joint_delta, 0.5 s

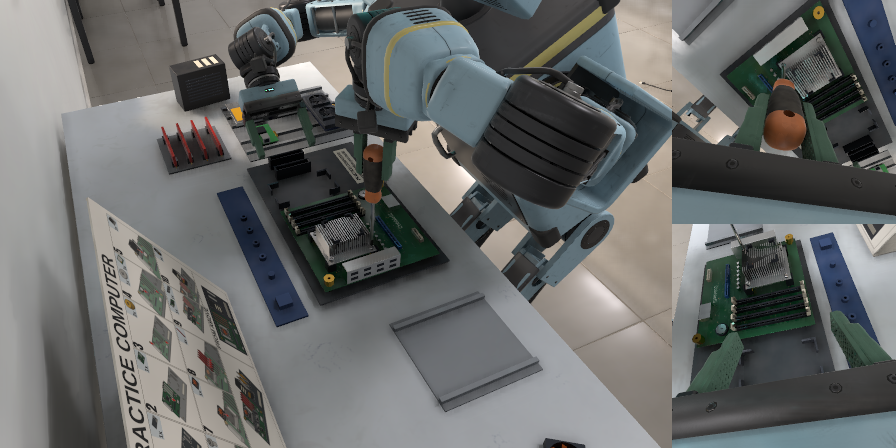R joints 79 65 -49 129 -69 56 -41, 397 -137 130, 0 82 -57, 100 1 0, 90. L joints 154 33 -95 130 119 -83 135, 330 101 214, 1 -1 -100, 66 -75 1, 31. Torso joints 355. Base. Camera 659 735 732, -29 -69 -66, -92 40 -2

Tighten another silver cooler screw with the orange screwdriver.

L494500496504491505503469 B500500500
